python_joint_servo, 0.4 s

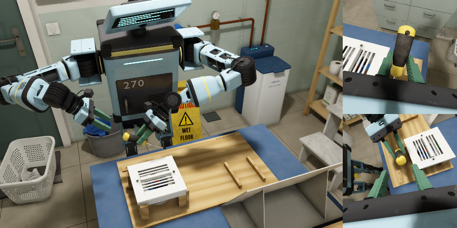R joints 98 69 -73 120 -57 66 -38, 385 -193 304, 4 71 -70, 100 -6 -1, 53. L joints 107 26 -106 120 -125 30 32, 386 -83 199, 22 -75 -62, -98 -18 -13, 30. Torso joints 501. Base. Camera 1322 -148 988, -79 17 -59, 24 97 -3
right.servo_j([1.707, 1.210, -1.273, 2.089, -1.000, 1.148, -0.671])
right.gripper.move(0.053)
left.servo_j([1.868, 0.455, -1.844, 2.098, -2.178, 0.530, 0.555])
left.gripper.move(0.030)
torso.move(0.501)
base.move(0.000, 0.000, 0.000)

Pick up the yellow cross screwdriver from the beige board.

right.servo_j([1.706, 1.209, -1.274, 2.089, -1.000, 1.146, -0.671])
left.servo_j([1.887, 0.392, -1.845, 1.987, -2.086, 0.293, 0.439])
left.gripper.move(0.000)
